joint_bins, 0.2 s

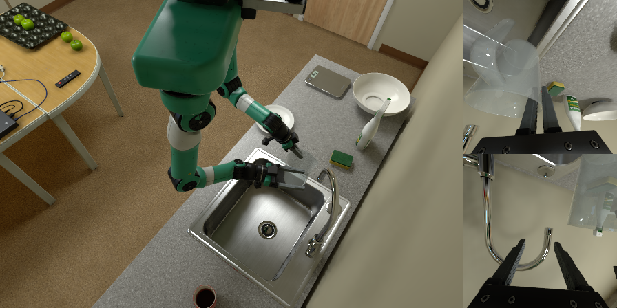R joints -41 -18 83 67 40 -57, 346 -90 235, 99 7 -9, -8 100 0, 60. L joints -34 -4 96 156 65 -128, 343 76 154, 57 6 -82, -21 98 -7, 7. Torso joints 600. Base. Camera 200 -678 1261, -11 53 -84, 98 20 0

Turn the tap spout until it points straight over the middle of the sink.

128 128 128 128 128 128 192 128 128 128 128 128 128 0 128 128 129 135
